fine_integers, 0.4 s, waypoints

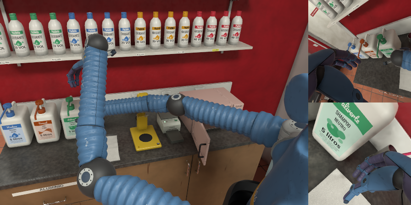R 1054 -233 942, -5 4 -100, 75 -66 -7, 40, tips 15 13 144, 23 69 143, 6 69 142, -11 69 138. L 874 -69 1376, 0 0 -100, -100 0 0, 116, tips 15 27 139, 23 -111 142, 6 -111 142, -10 -112 137. Camera 176 569 1821, 42 -76 -50, -87 -49 3
105377,-23346,94161,-28089,-12673,478,4047,1485,1335,14425,2306,6863,14255,614,6901,14194,-1065,6920,13760,87380,-6861,137631,22223,-22201,39,11620,1518,2680,13882,2303,-11090,14217,603,-11087,14208,-1047,-11157,13744

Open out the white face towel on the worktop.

103403,-27484,96628,-28561,-11467,427,4030,1488,1387,14364,2260,6874,14238,616,6897,14198,-1069,6936,13766,87323,-6997,137662,22229,-22204,27,11620,1519,2680,13883,2303,-11090,14217,603,-11087,14208,-1047,-11157,13744
